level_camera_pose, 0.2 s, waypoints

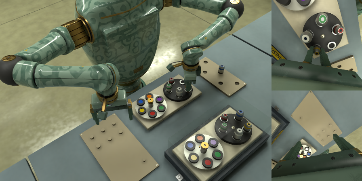R -138 722 524, 0 100 0, -99 0 -11, 108. L 167 851 777, 0 100 1, 9 -1 100, 23. Camera 1764, -6 74 67, 100 8 0
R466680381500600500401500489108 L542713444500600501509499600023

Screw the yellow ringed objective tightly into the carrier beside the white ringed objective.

R466680381500600500401500490108 L542713444500600501522499597016
